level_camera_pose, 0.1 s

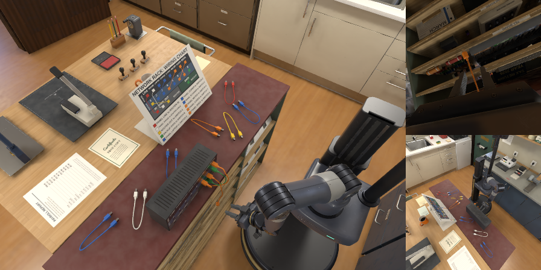R 135 1252 460, -69 55 48, -63 -12 -77, 34. Base. Camera 2005, 0 82 58, 100 0 0
R534813365431555548437488423034 B500500500

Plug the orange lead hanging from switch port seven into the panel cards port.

R533816368432560542445494417033
